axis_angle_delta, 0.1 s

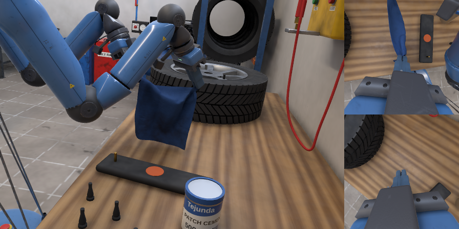R 602 -290 231, 56 -1 -83, -3 -100 0, 3. L 461 -158 227, 25 -47 -85, -88 -47 0, 3. Camera -23 -949 454, 59 73 -35, 79 -60 9

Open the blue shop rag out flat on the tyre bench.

right position: -2.7 -2.2 1.3; rotation: -0.16 -0.75 -0.64 3.9; gripper: 0.4
left position: -1.8 -1.2 1.4; rotation: -0.96 -0.27 0.00 1.6; gripper: 0.4
